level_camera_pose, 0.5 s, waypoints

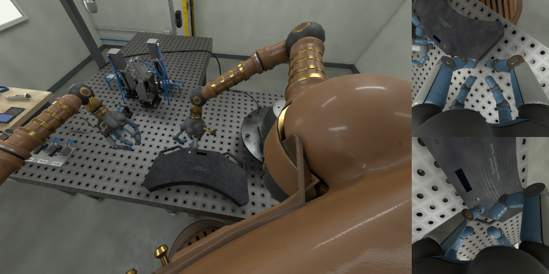R -82 717 458, -18 93 -31, -95 -24 -19, 15, tips 0 0 179, 34 0 132, 0 34 132, -34 0 132. L -357 635 424, 46 86 -24, -34 -8 -94, 45, tips 0 33 179, 33 0 179, 0 -32 179, -33 0 179. Camera 845, 0 81 59, 100 0 0
R479679365482593469405476481015t500500500i500500500m500500500r500500500 L411659356546586476466492406045t500500500i500500500m500500500r500500500

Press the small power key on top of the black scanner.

R479689364482593469405475481014m500501500 L411659356546586477466494406045m499500500r499500500
